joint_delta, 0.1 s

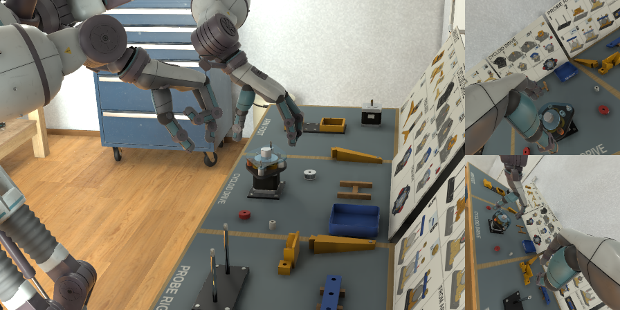R joints 86 85 -49 130 77 -52 3, 618 -333 254, 32 -7 -95, 73 65 20, 10, tips 21 36 153, 24 79 155, 9 55 93. L joints 137 30 -115 119 59 -69 97, 681 -4 139, -1 0 -100, -100 0 1, 108, tips 21 7 153, 34 -122 155, 9 -122 154. Torso joints 441. Base. Camera 950 -1467 691, -21 90 -37, 98 22 -4

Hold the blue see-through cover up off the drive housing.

R500500500500500500500500t500500500i500500500m500500500 L492499498499491501504500t500499500i500500500m500500500 B500500500
